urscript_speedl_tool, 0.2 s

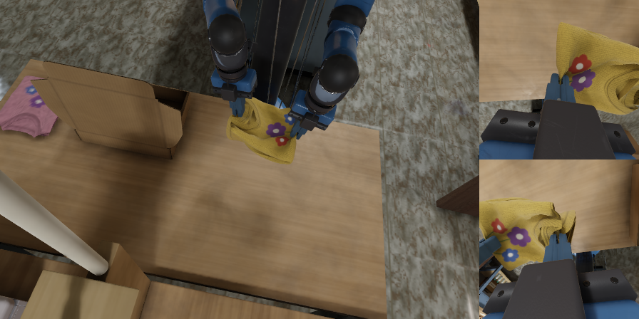R 62 663 521, 20 98 -7, -93 21 30, 3. L 215 682 477, -12 99 4, -94 -13 31, 4. Base. Camera 901, 8 87 49, 100 -10 0

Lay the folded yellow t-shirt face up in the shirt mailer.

speedl(in_tool([0.000, 0.000, 0.000, 0.00, 0.00, 0.00]), a=5) # right
rq_move(254) # right
speedl(in_tool([0.000, 0.000, 0.000, 0.00, 0.00, 0.00]), a=5) # left
rq_move(248) # left
set_base([-0.206, -0.056, 0.00])
